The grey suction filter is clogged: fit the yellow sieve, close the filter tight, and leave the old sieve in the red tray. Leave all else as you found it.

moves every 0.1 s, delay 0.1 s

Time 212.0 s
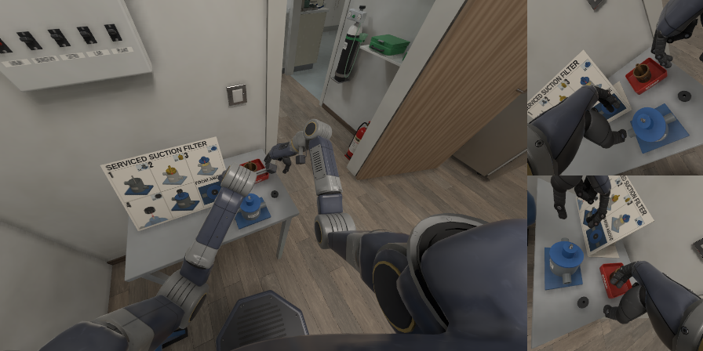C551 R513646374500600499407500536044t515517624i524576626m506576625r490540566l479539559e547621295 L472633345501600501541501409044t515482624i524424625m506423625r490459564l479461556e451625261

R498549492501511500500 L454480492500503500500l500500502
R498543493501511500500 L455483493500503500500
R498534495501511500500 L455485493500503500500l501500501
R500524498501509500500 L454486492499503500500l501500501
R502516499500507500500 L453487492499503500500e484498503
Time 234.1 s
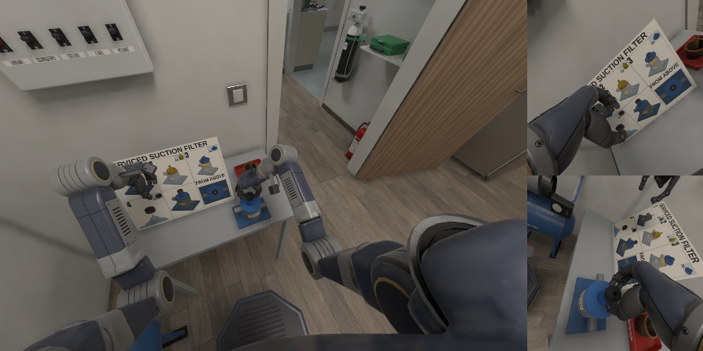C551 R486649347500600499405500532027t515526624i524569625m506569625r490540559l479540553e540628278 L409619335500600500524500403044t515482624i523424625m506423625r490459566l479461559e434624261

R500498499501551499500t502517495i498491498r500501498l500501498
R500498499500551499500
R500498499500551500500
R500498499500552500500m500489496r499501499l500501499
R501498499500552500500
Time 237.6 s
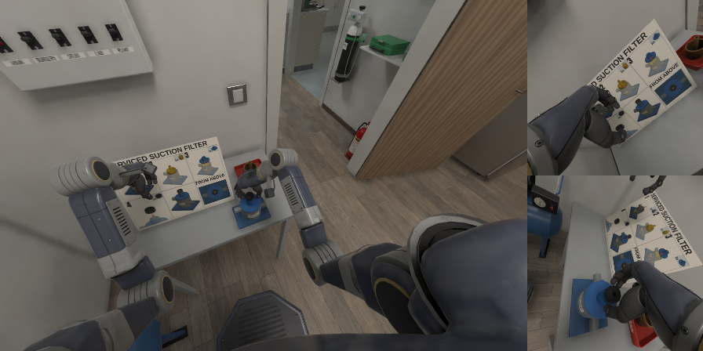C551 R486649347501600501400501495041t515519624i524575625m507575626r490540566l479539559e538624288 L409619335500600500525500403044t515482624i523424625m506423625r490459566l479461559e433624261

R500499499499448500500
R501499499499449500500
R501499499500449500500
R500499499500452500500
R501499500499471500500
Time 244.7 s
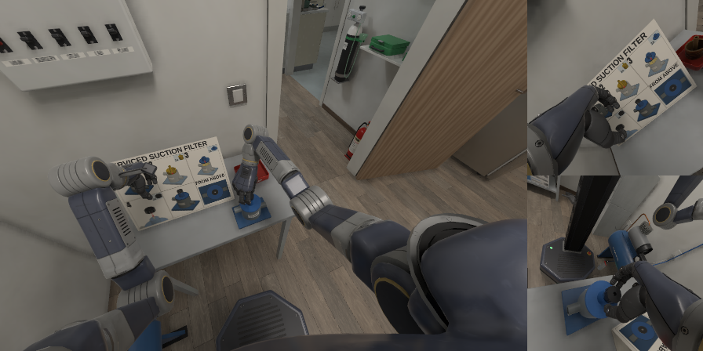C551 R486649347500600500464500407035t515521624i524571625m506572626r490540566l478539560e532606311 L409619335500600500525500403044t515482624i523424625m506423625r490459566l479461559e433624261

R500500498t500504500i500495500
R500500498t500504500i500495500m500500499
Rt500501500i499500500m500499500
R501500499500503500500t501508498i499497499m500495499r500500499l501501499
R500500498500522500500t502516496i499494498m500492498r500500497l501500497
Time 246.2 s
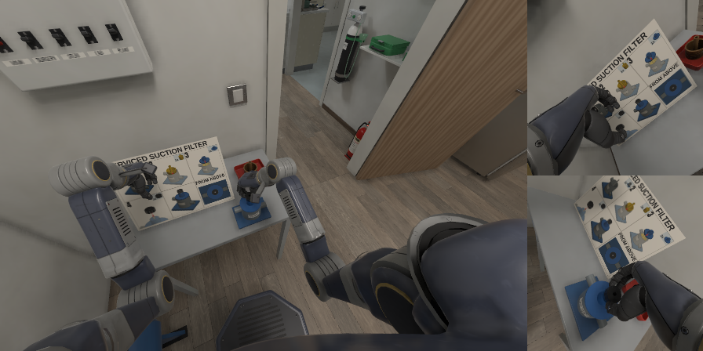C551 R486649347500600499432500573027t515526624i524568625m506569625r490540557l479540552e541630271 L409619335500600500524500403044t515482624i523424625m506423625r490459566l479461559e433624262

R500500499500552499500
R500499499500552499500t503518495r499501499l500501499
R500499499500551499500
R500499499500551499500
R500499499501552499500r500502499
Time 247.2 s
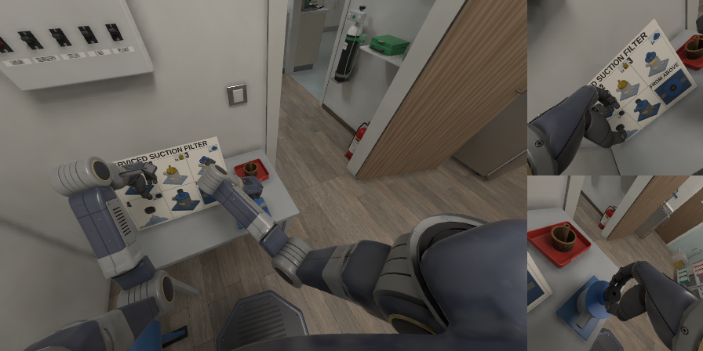C551 R486649347500600500590500543028t515526624i524568625m506569625r490543556l478542551e516619283 L409619335500600500525500403044t515482624i523424625m506423625r490459566l479461559e434624262

hold
R501499498500501500500
hold
Rt501513496i499493498m500493497
R501500499t500505499i499497499m500497499
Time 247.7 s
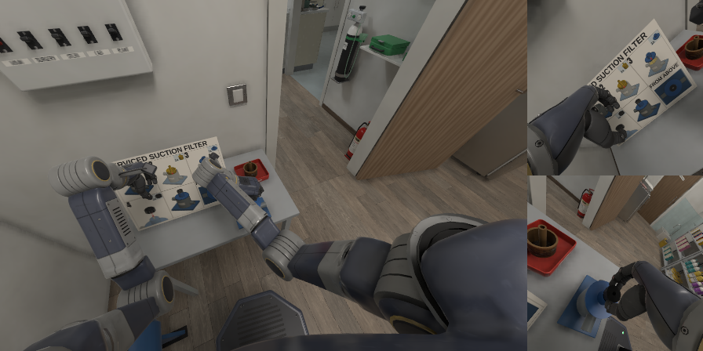C551 R486649347500600500593500536029t516525624i524569625m506569625r490543556l478542551e514618284 L409619335500600500525500403044t515482624i523424625m506423625r490459566l479461559e434624261

Rt499499500i500501500m500501500
Rt500498500i500502500m500502500
R501500499500496500500t500497500i500503500m500503500
R501500499500478501500t500496500i500504500m500504500
R501500500500459501500t500496500i499504500r500498504l500499504
R502500499500450500500r500499503l500499503
R502500499500448500500r500498506l501498506
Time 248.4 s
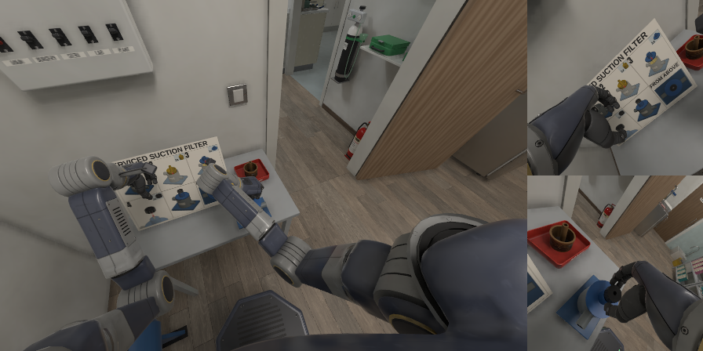C551 R486650347500600499570501572039t516520624i524574625m506574625r490542558l478541553e525625278 L409619335500600500524500403044t515482624i523424625m506423625r490459566l479461559e434624262

R502500499500448500500t499499500l500499503
R501499500501449500500l500500503
R501499500501449501500r500500502l500500502
R501500499500449501500r500500502
R501500499500449501500r500500502
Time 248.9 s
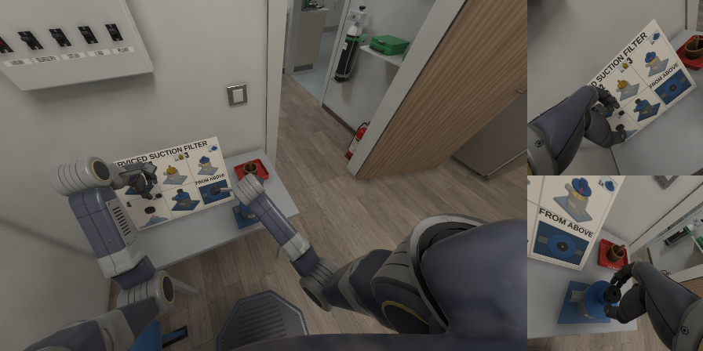C551 R486650347501600499478501597041t515519624i524575625m506575625r490540563l478540558e540631268 L409619335500600500524500403044t515482624i523424625m506423625r490459566l479461559e433624262

R501499500500448501500r500500502l501500501
R501499500500448501500r500500502
R500499501500449501500
R500499500500449500500
R500499499499448500500
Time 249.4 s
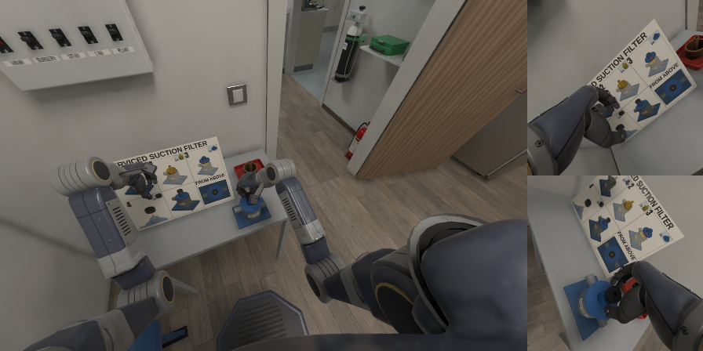C551 R486650348501600501406501535041t515519624i524575625m506575625r490540566l479539559e540628279 L409619335500600500525500403044t515482624i523424625m506423625r490459566l479461559e433624262

R500499499499448500500
R501498499499448500500
R502498499499448500500
R501499499499448501500
R501499499499449501500
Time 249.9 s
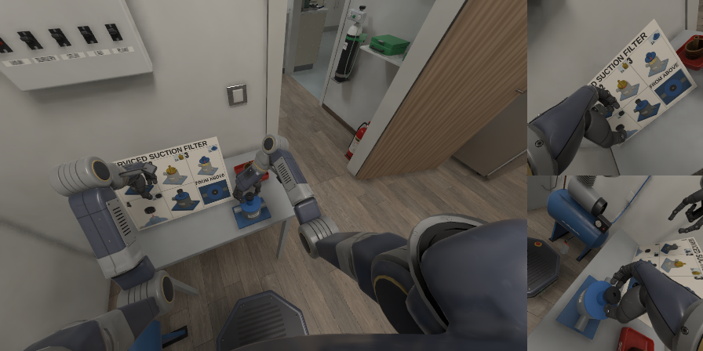C551 R486650347500600500427500432041t515519624i524575625m506575625r490540566l479539559e536615302 L409619335500600500525500403044t515482624i523424625m506423625r490459566l479461559e433624261

R501498499500453500500
R501498499500471500500
R501499499500490500500
hold
hold
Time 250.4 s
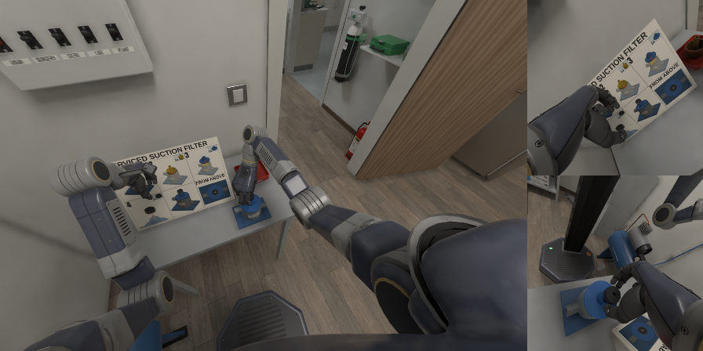C552 R486649347500600500465500406041t515519624i524575625m506575625r490540566l479539559e532606310 L409619335500600500525500403044t515482624i523424625m506423625r490459566l479461559e434624261

hold
hold
Rt500504500i500496500m500495500
R501499499
R501499500t500504500i500496500m500495500
Rt500498500i500496500m500495500
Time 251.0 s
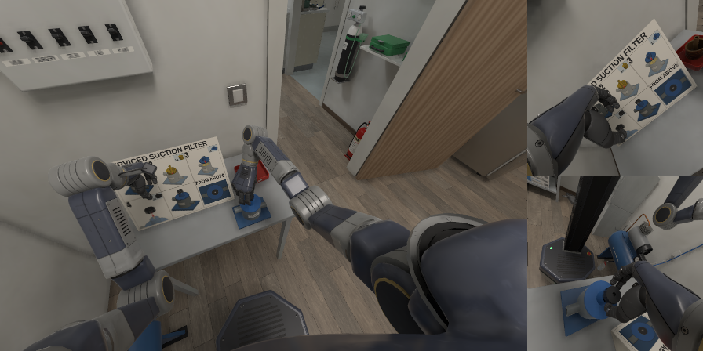C552 R486649347500600500465500406034t515522624i524571625m506570625r490540566l479539559e531606311 L409619335500600500525500403044t515482624i523424625m506423625r490459566l479461559e434624261

R500499499i500496500m500495500
R500499499500504500500i500496500m500500499
R500500500501523500500i500498500m500501499
R501501500501544500500t501508499i499498499m500495498r500500499
R501501499500553500500t501515497i499494498m500491497r500500497l500500497
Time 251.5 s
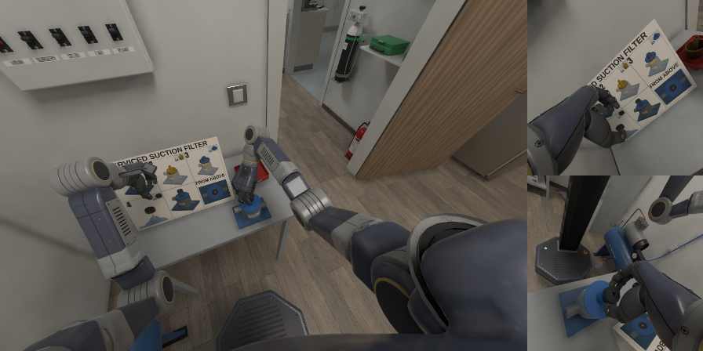C551 R486650347501600500443501418034t515520624i524568626m506569625r490540566l479539559e535613305 L409619335500600500525500403044t515482624i523424625m506423625r490459566l479461559e434624261

R501500499500554500500t502520496i499490498m500489497
R501499499500554500500r500500497
R501499498500554500500t503518496m499490497r500500497l501501498
R501500498500554500500i498491497l501501498
R500500498500554500500r500500497l500501498
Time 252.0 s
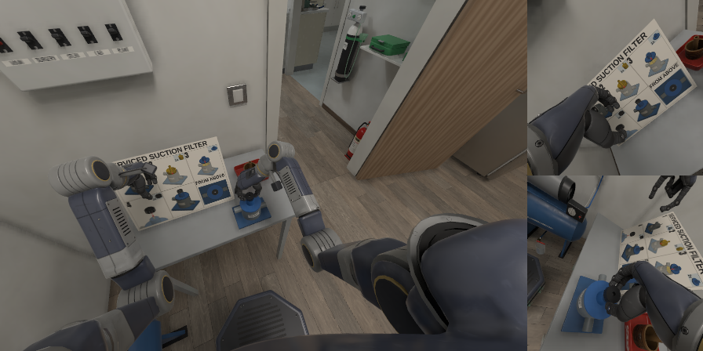C552 R486650348501600500400501509027t514524624i524567625m506566625r490540561l479540555e540627281 L409619335500600500524500403044t515482624i523424625m506423625r490459566l479461559e433624261

R500500498500553500500l500500498
R500500498500552500500r500501497l500500498
R500500498500551499500e495503480
R500500498500551499500r500501498l500501498
R500499498500552499500
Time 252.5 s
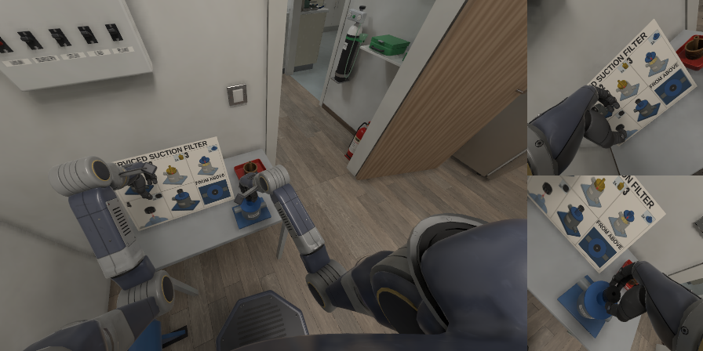C551 R486650348500600499464501593027t515524624i524568625m506566625r490541558l479541552e540631268 L409619335500600500525500403044t515482624i523424625m506423625r490459566l479461559e433624262

R500499498500553499500
R499499498500554499500r499501499
R499499499500554499500
R499499499500554499500
R499499499500553499500
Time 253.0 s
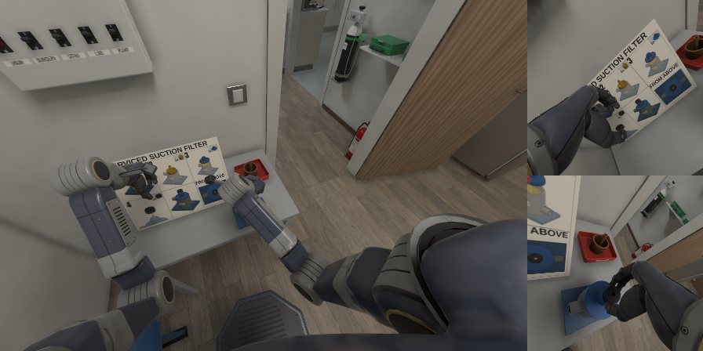C551 R486650348499600500553501585027t515524624i523567625m506566625r490542556l478542551e525626276 L409619335500600500525500403044t515482624i523424625m506423625r490459566l479461559e433624262

R499499499500536499500
R500499499499514499500
R500499499
hold
Rt503515496i499492498m500492497r500501499
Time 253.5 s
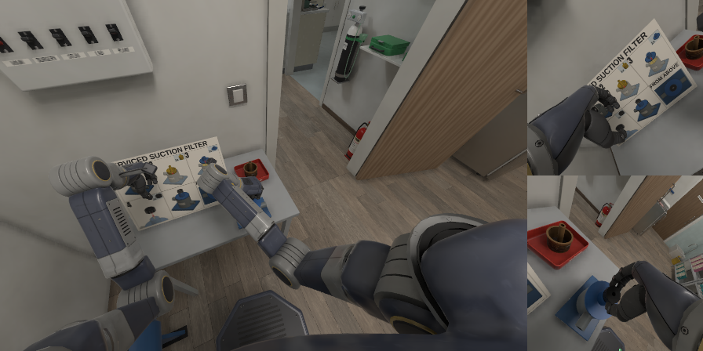C551 R486650348500600500584500555027t514524624i523567625m505566625r490542556l478542551e518621280 L409619335500600500525500403044t515482624i523424625m506423625r490459566l479461559e434624262

Rt501506499i500497500m500496499
Rt500499500i500501500m500501500r500499500
Rt500498500i500502500m500502500r500499500
R499500500500498500500t500497500i500503500m500503500
R500500500500481500500t500496500i500503500m500503500
R501500499500460500500i500504500m500506500r500499502l500499503
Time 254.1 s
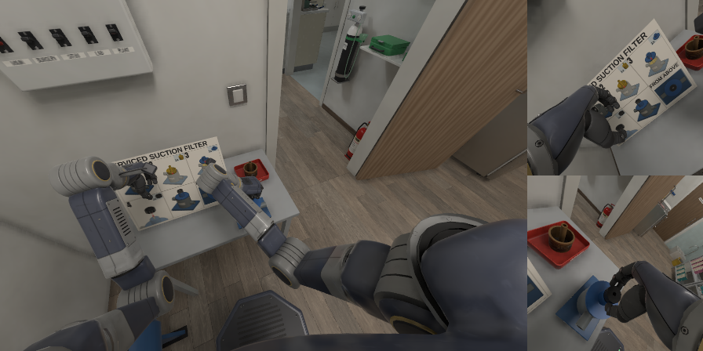C551 R486650348500600499576500565035t514520624i524571625m505570625r490542556l478542551e520623279 L409619335500600500525500403044t515482624i523424625m506423625r490459566l479461559e434624261

R502500498500449500500t501498500m501506499r500499506
R502499498500446501500m501504500r500499505l501497504
R501499499500446501500i500501500m501501500l501499504
R501500500501446500500r500500502l500499504
R501500500501447500500r500500502
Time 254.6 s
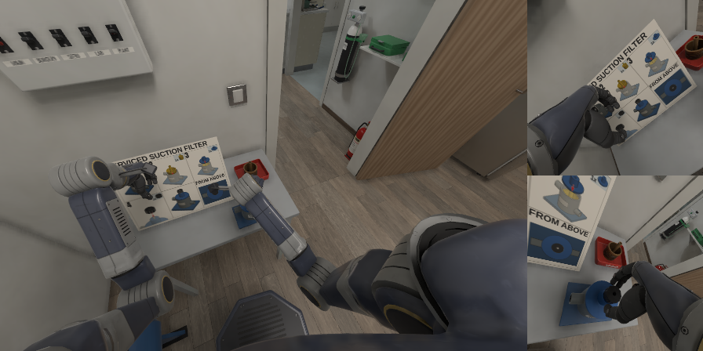C551 R486650348501600499484501599041t515519624i524574625m507575625r490540562l479539557e538630269 L409619335500600500524500403044t515482624i523424625m506423625r490459566l479461559e433624262

R501500500500448501500r500500502l500500502e513501503
R501500500500448501500r500500502
R501500500500448501500r500500502l501500501
R500499500499448501500r500500502
R501499500499447501500
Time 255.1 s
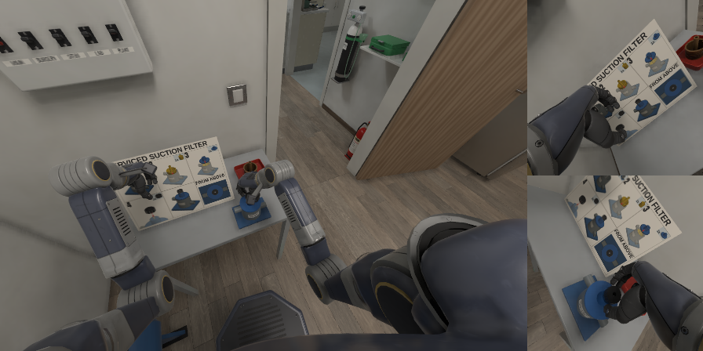C551 R485650348501600500408501540041t515519624i524574625m507575625r490540565l479539559e541629277 L409619335500600500525500403044t515482624i523424625m506423625r490459566l479461559e433624262

R501499499500446500500
R501499499500445500500
R501499499499445500500
R502499499499446500500
R502498499499446500500
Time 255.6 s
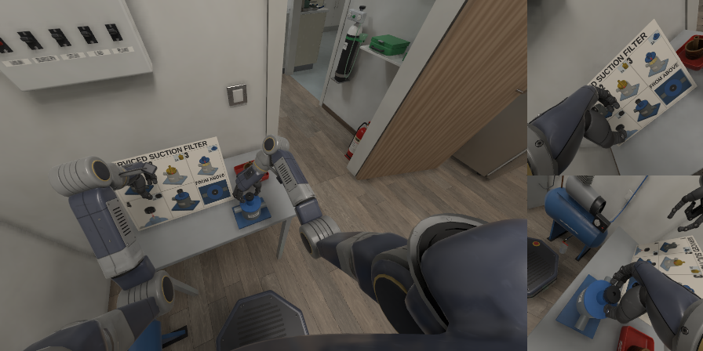C552 R486650348500600501426501432041t515519624i524574625m507575625r490540566l479539559e537617300 L409619335500600500525500403044t515482624i523424625m506423625r490459566l479461559e433624261

R501498498499446500500
R501498498500461500500
R500499499500483500500
R501499499
hold
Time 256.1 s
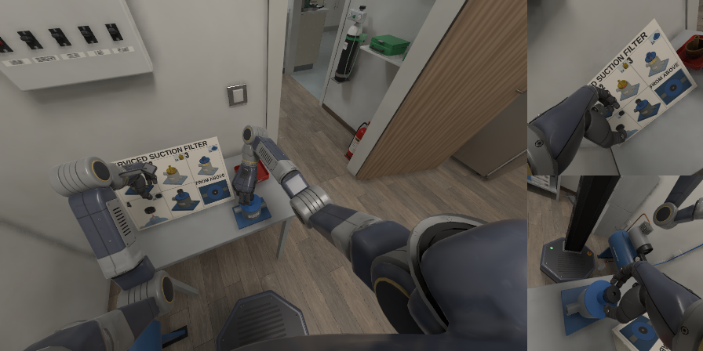C551 R486650347500600500465500406041t515519624i524575625m507575625r490540566l479539559e532606311 L409619335500600500525500403044t515482624i523424625m506423625r490459566l479461559e434624261

hold
hold
R500500499t500505500i500495500m500495500
R500500499
R500500499i500495500m500495500
Rt500503500i500495500m500495500
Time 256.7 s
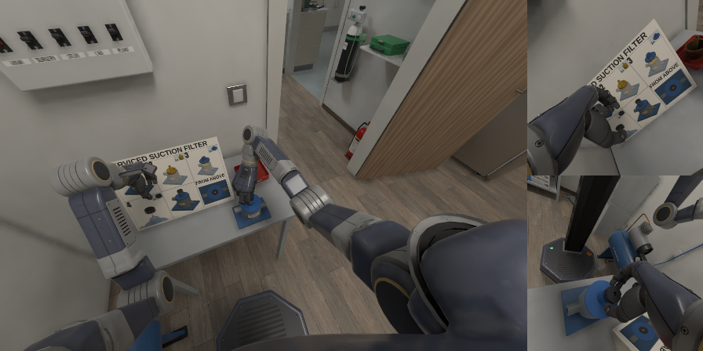C551 R486650347500600500465500406033t515522624i524570625m507571625r490540566l479539559e532606311 L409619335500600500525500403044t515482624i523424625m506423625r490459566l479461559e434624261

R501500500t500500501i500498500m500495500
R501500500500504500500t500501500i500499500m500499500
R500500500501523500500t501510498i499495499m500496498r500500499l500500499
R500500500501543501500t502520494i499490497m499492496r500500497l500500497
R501499499500552501500t503525492i498487496m499489495l501500497
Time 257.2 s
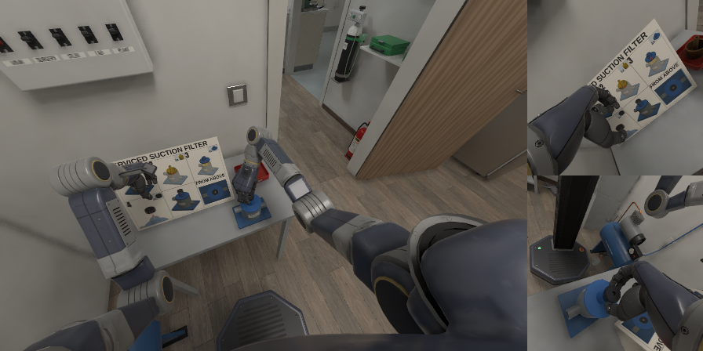C552 R486650348500600501435501424028t515525624i524568625m506568625r490540565l479539558e536612305 L409619335500600500524500403044t515482624i523424625m506423625r490459566l479461559e434624261

R501499499500554500500m499490496r500500497
R500499498500554500500t503524492i498486496m500489496r500500497l501501497
R500499498500553500500
R500499498500553500500r500500497l500500498
R500499498500553500500r500501497l500500498
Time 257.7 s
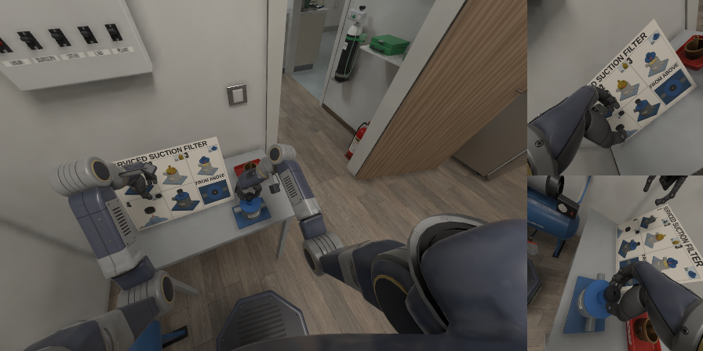C551 R486650348501600500402501518027t514525624i524568625m507567624r490540560l479540554e541627282 L409619335500600500524500403044t515482624i523424625m506423625r490459566l479461559e433624261

R500499498500553500500
R499499498500553500500
R499499498501552499500r500501498l500501499
R499499498501552499500
R499499499500552500500
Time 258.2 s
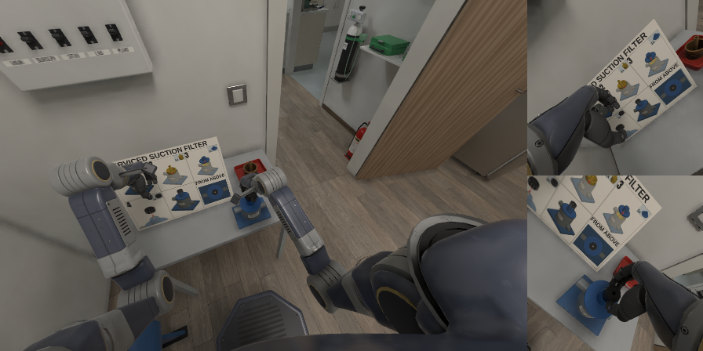C551 R486650348500600499463501593027t514526624i524568625m507567624r490541557l479541552e541631268 L409619335500600500525500403044t515482624i523424625m506423625r490459566l479461559e433624262

R498499499500553499500t505524492r499501499l500501499
R498499500500554499500
R499499500500554499500
R499498500500554499500
R499498500500551499500
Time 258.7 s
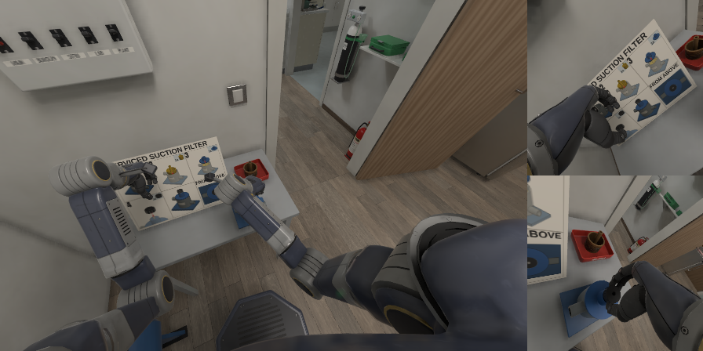C551 R486650348499600500560501580027t512525624i524567625m507567624r490542556l478542551e527626278 L409619335500600500525500403044t515482624i523424625m506423625r490459566l479461559e433624262

R499498500500533499500t508525493m499489497r500501499
R500497499499512499500t511526493
hold
Rt514526492m499488495
R500498499t511521494i498490497m499490496
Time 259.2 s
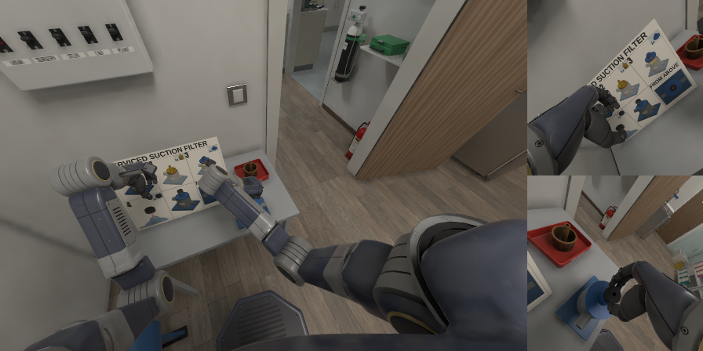C551 R486650347500600500580500559027t510525624i524566625m506567625r490543556l478542551e521622282 L409619335500600500525500403044t515482624i523424625m506423625r490459566l479461559e433624261

Rt504508499i499496499m500496499
Rt499500500i500501500m500501500
R500499499t499498500i500502500m500502500
R500499499500499500500t500497500i500503500m500503500
R500499499500483500500t501496500i500504500m500504500
R501500500500465500500t503495500i500505500m500505500r500499502l500499501
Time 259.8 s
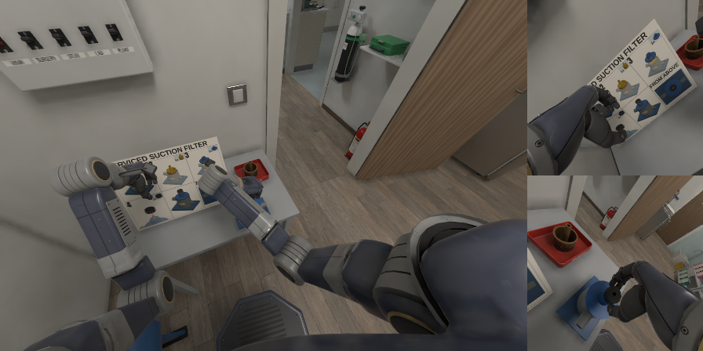C551 R486650348500600500574500568035t509521624i525570625m506572625r490543556l478542551e523623281 L409619335500600500525500403044t515482624i523424625m506423625r490459566l479461559e434624261

R502501499500457500500t504497500i499504500m500503500r500498506l501498505
R502500498500457500500t504499500r500499504l500499504
R501499498501472500500t503500500r500499507l500499503
R501499499l500500502
Rr500499504
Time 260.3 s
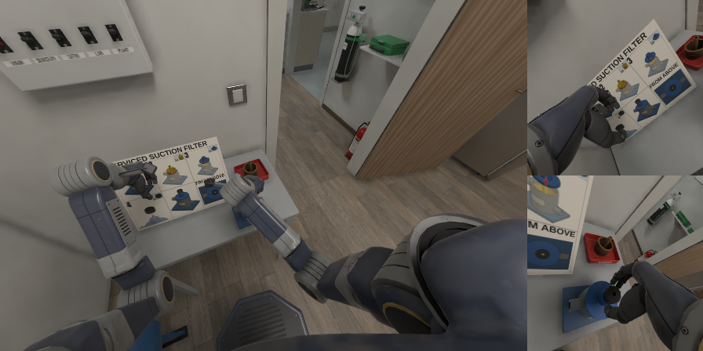C551 R486650348500600500524500597041t514518624i524574625m506575625r490540564l478540556e534629274 L409619335500600500524500403044t515482624i523424625m506423625r490459566l479461559e433624262

Rr500500502l501500502
R501500499500500500500
Rt501500500l500500502
Rt501505500i500495500m500495500
hold
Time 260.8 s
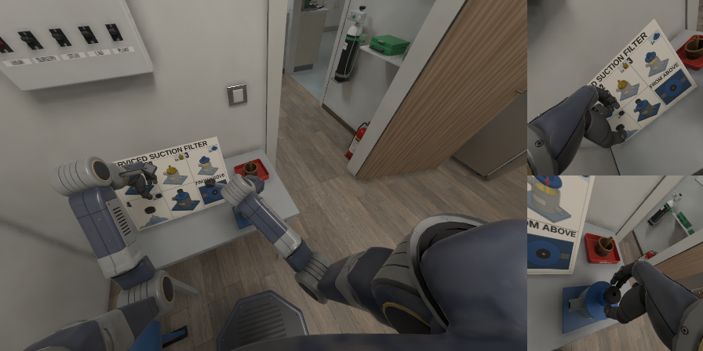C551 R486650348500600500524500597039t515519624i524573625m506574625r490540566l478540559e534629274 L409619335500600500525500403044t515482624i523424625m506423625r490459566l479461559e433624262

R501500499i500496500m500495500l501499501
R501500498t500503500i500496500m500495500
Rt500498500i500496500m500495500
Rt500499500i500501500m500499499
R500500498500508500500t500509498i499496499m500495498r500500499l500501499
R500499498500525500500t501520495i499491497m500491496r500500497l500500498
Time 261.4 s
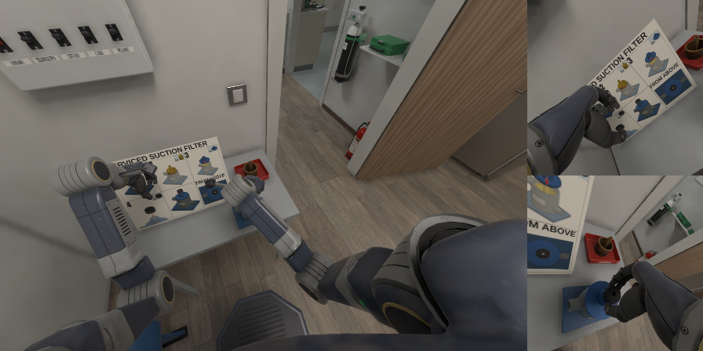C551 R486650347500600500529500596031t515523624i524569625m506569625r490540566l479539559e534629274 L409619335500600500525500403044t515482624i523424625m506423625r490459566l479461559e433624261

R500499499500537500500t502526492i498487496m499486494l501500497
R500499499500541500500t504524493r500500497l501500497
R501499499500542500500t508524493i498488497m499485495r500500497
R502499498500542500500t511524493r500500497l500500498
R502498497500534500500t514524493i497488497r500500497l500500498
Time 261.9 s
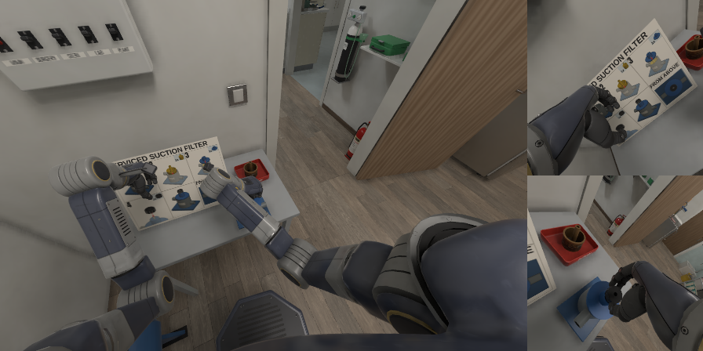C552 R486650347500600500583500556025t507527623i525566625m506568625r490540562l479539556e518621283 L409619335500600500525500403044t515482624i523424625m506423625r490459566l479461559e434624261

R500498499500517501500t515524493l500501498
Rt516523493i497487496r500501497l500501498
hold
Rt518523492i496486495r500501498l500501498
Rt511513497i497492498m500493498l500500499
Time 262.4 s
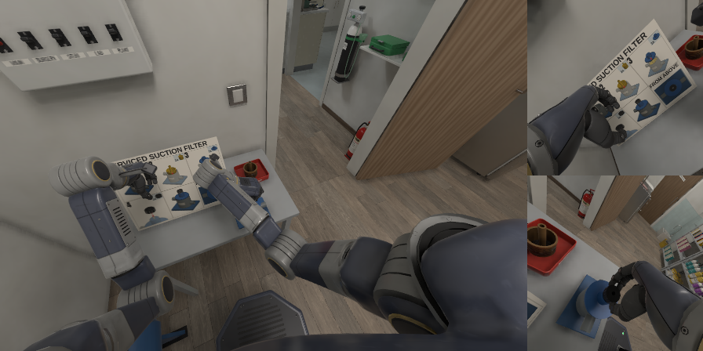C551 R486650347500600500593500536024t507528623i525567625m506566625r490541557l478540552e515618285 L409619335500600500525500403044t515482624i523424625m506423625r490459566l479461559e433624262

Rt501501500i500499500m500499500r500499501l500500501
R500498501t500499500i500501500m500501500
R500499501t500497500i500502500m500502500
R501495501500499500500t501497500i500503500m500503500e496499498
R502488500500496500500t503493501i500507500m500507500r500500502l500500501e493499494
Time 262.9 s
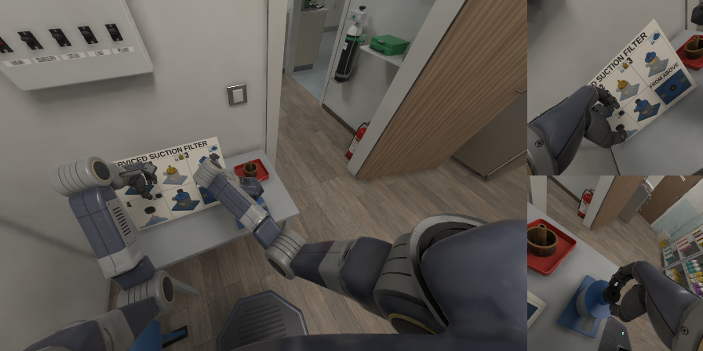C551 R486650347500600500593500536029t506525623i526570625m505568626r490540558l478540553e515618284 L409619335500600500525500403044t515482624i523424625m506423625r490459566l479461559e434624262

R504479499500492501500t507492501i499506500m501508500l501498503e494501490
R509470496500488500500t507494501r500501504l501498503e495503487
R516465493500486500500t505498501i499501500m501502500r500500504l501498503e497504484
R526464490500485500500r500500504l500500502e501506483
R532465490500485499500i499500500e504507485
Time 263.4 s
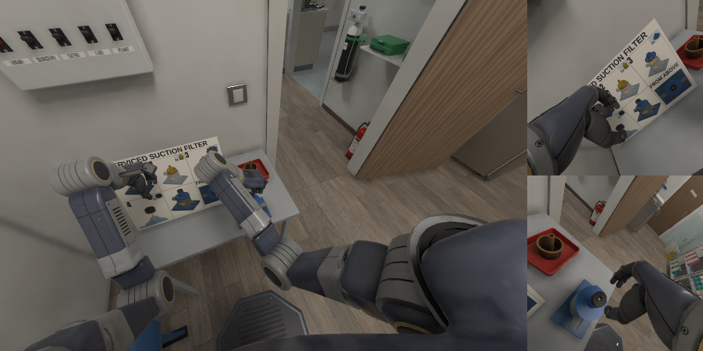C551 R491635346499600500584501554044t514517624i524576625m506577626r490540563l479538557e513621276 L409619335500600500525500403044t515482624i523424625m506423625r490459566l479461559e434624262

R533468491500485499500r500500502l500500501e506506491
R530474492500485500500t501500500l500500502e507505493
R528482492500485500500e505505490
R523492493500487499500l500501501e505505488
R514503495500490499500e507506488
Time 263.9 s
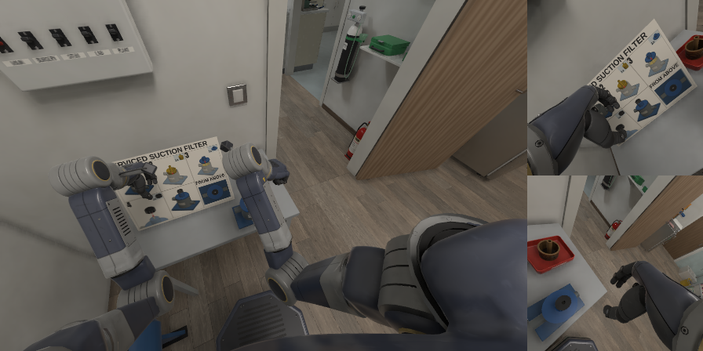C551 R507621341499600500565501576044t515517625i524576625m507576626r490540566l479538559e516624270 L409619335500600500524500403044t515482624i523424625m506423625r490459566l479461559e433624262

R506507497500494499500e507505491
R503504498500497500500
hold
hold
R500499499
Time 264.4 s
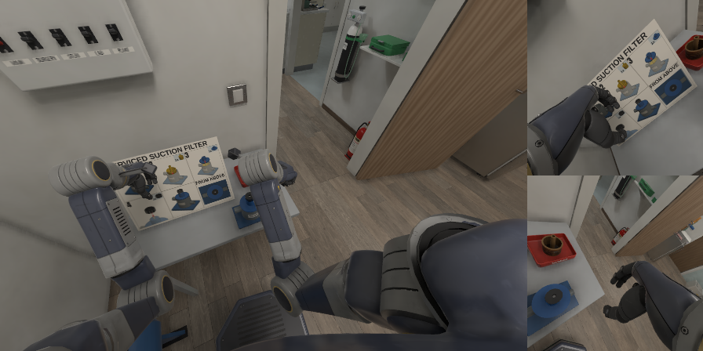C551 R510623340500600500559500581044t515517625i524576625m507576626r490540566l479539559e519625268 L409619335500600500525500403044t515482624i523424625m506423625r490459566l479461559e433624262

hold
hold
hold
hold
hold
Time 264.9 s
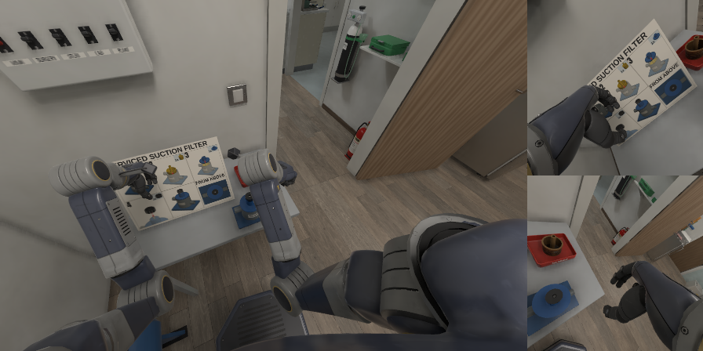C551 R510623340500600500559500581044t515517625i524576625m507576626r490540566l479539559e519625268 L409619335500600500525500403044t515482624i523424625m506423625r490459566l479461559e433624262

hold
